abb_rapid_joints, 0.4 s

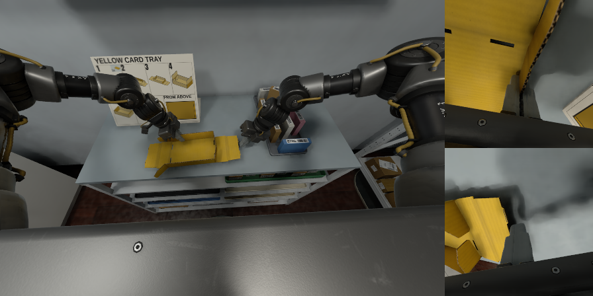R joints 94 31 -118 110 -40 1 -15, 477 -112 36, -1 42 -91, 2 -91 -42, 0. L joints 97 31 -123 100 -40 8 70, 528 163 26, 1 -36 -93, 100 2 0, 2. Torso joints 742. Base. Head -3 58. Camera 119 -4 584, 53 -3 -85, -5 -100 0
T_ROB_R: MoveAbsJ [94.2,30.9,-118.1,109.8,-40.1,1.3,-15.0], vmax, fine, tool0;
T_ROB_R: g_MoveTo 0.0;
T_ROB_L: MoveAbsJ [96.7,31.1,-123.2,99.7,-40.0,8.4,70.0], vmax, fine, tool0;
T_ROB_L: g_MoveTo 2.1;
Set_torso [742.5];
Set_base [0.0,0.0,0.0];
Set_head [-3.0,58.1];

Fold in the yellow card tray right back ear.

T_ROB_R: MoveAbsJ [92.9,30.7,-118.3,109.1,-39.5,0.6,-15.9], vmax, fine, tool0;
T_ROB_L: MoveAbsJ [96.5,31.4,-123.1,99.7,-39.7,8.6,69.8], vmax, fine, tool0;
T_ROB_L: g_MoveTo 0.3;
Set_base [-0.1,0.0,0.0];
